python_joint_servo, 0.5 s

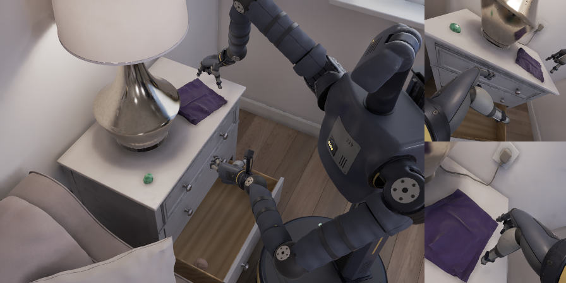R joints -45 135 -51 106 146 32 33, 304 -674 809, 6 -4 -100, 59 -81 7, 67, tips 15 -11 124, 16 100 126, 6 44 74, -10 40 66, -21 40 59. L joints 54 1 -104 89 6 -25 135, 331 -287 761, -42 -78 -47, -91 39 17, 96, tips 15 12 123, 24 -106 124, 6 -106 125, -10 -40 66, -21 -39 59. Torso joints 635. Camera 692 662 2007, -19 -63 -75, -96 28 1
right.servo_j([-0.794, 2.359, -0.891, 1.849, 2.549, 0.561, 0.581])
right.gripper.move(0.067)
right.move_thumb(0.015, -0.011, 0.124)
right.move_index(0.016, 0.100, 0.126)
right.move_middle(0.006, 0.044, 0.074)
right.move_ring(-0.010, 0.040, 0.066)
right.move_little(-0.021, 0.040, 0.059)
left.servo_j([0.949, 0.018, -1.819, 1.546, 0.108, -0.428, 2.354])
left.gripper.move(0.096)
left.move_thumb(0.015, 0.012, 0.123)
left.move_index(0.024, -0.106, 0.124)
left.move_middle(0.006, -0.106, 0.125)
left.move_ring(-0.010, -0.040, 0.066)
left.move_little(-0.021, -0.039, 0.059)
torso.move(0.635)

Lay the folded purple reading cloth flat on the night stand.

right.servo_j([-0.741, 2.291, -0.959, 1.882, 2.354, 0.765, 0.485])
right.move_thumb(0.015, -0.010, 0.124)
right.move_index(0.016, 0.104, 0.124)
right.move_ring(-0.010, 0.040, 0.065)
left.move_thumb(0.016, 0.012, 0.123)
left.move_index(0.024, -0.106, 0.125)
left.move_middle(0.006, -0.107, 0.125)
